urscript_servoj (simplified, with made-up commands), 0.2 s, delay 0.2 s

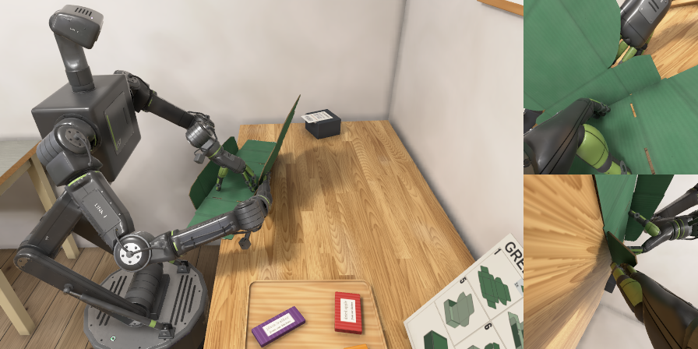R joints 37 29 -23 79 97 -64 -141, 602 -129 861, 80 47 -37, -52 86 -5, 28, tips 55 104 74, 29 146 93, 4 148 108, -18 142 101, -40 122 85. L joints 49 17 -66 115 18 -103 69, 433 3 817, 0 0 -100, -100 3 0, 96, tips 15 12 123, 21 -106 124, 4 -105 125, -13 -107 122, -28 -104 102. Torso joints 350. Base. Camera 582 -1027 1543, -5 84 -55, 100 3 -5
right: servoj([0.6377, 0.5011, -0.3983, 1.3787, 1.6960, -1.1128, -2.4548])
right: rq_move(180)
right: set_thumb([0.055, 0.104, 0.074])
right: set_index([0.029, 0.146, 0.093])
right: set_middle([0.004, 0.148, 0.108])
right: set_ring([-0.018, 0.142, 0.101])
right: set_little([-0.040, 0.122, 0.085])
left: servoj([0.8497, 0.2892, -1.1529, 2.0047, 0.3210, -1.7948, 1.2043])
left: rq_move(0)
left: set_thumb([0.015, 0.012, 0.123])
left: set_index([0.021, -0.106, 0.124])
left: set_middle([0.004, -0.105, 0.125])
left: set_ring([-0.013, -0.107, 0.122])
left: set_little([-0.028, -0.104, 0.102])
set_torso([0.350])
set_base([0.000, 0.000, 0.0000])

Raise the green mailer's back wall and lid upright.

right: servoj([0.8366, 0.4327, -0.4707, 1.0630, 1.6954, -1.2592, -2.3933])
right: rq_move(183)
right: set_index([0.027, 0.144, 0.096])
right: set_middle([0.004, 0.150, 0.106])
right: set_ring([-0.018, 0.145, 0.097])
right: set_little([-0.040, 0.123, 0.085])
left: servoj([0.8460, 0.2892, -1.1478, 1.9904, 0.3389, -1.7889, 1.1980])
left: set_middle([0.005, -0.106, 0.125])
